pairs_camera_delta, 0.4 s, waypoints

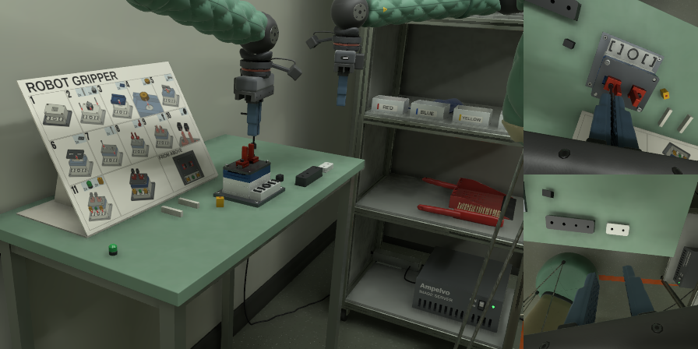R 196 -184 1315, -4 95 32, 17 -31 94, 30. L -18 -99 1186, -4 95 32, -37 28 -89, 3. Base. Camera 1224, 4 -95 -32

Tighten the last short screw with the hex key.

R: position x=+0 y=+0 z=+0 | L: position x=+1 y=+0 z=+1 rotation rx=-2.1 ry=+47.6 rz=+15.8 grip=-3 | base forward=+0 left=+0 turn_left=+0.0
